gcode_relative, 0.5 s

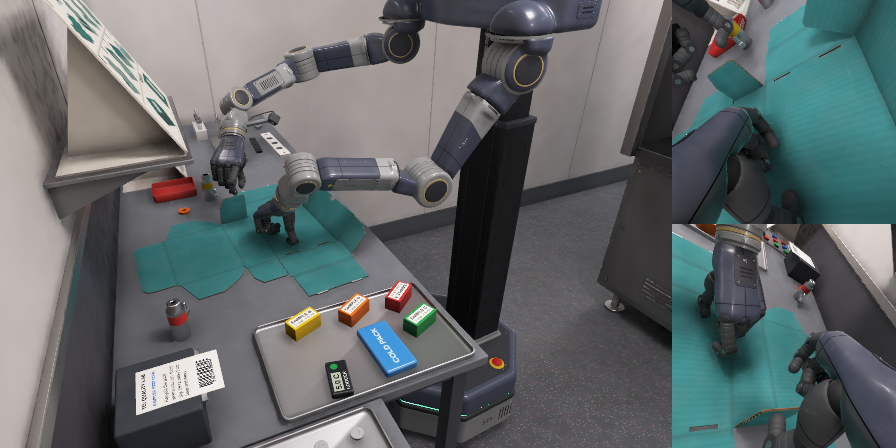R 621 -104 85, 9 14 -99, 48 86 16, 30, tips 15 16 107, 16 78 108, 6 44 74, -10 40 66, -22 39 60. L 565 25 -1, 1 0 -100, -33 94 0, 30, tips 15 -16 107, 16 -79 107, 6 -44 74, -10 -40 66, -21 -39 60. Base. Camera 840 926 570, -37 -79 -50, -89 45 -4

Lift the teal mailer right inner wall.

T1 G91 G1 X-50.4 Y-90.9 Z-7.0 A0.6 B-0.2 C-3.6 S30.2
T2 G91 G1 X-0.1 Y-0.3 Z0.1 A0.0 B0.0 C0.0 S32.6
T2 M100 (thumb) 0.5 0.6 0.9
T2 M100 (index) -0.2 0.9 0.2
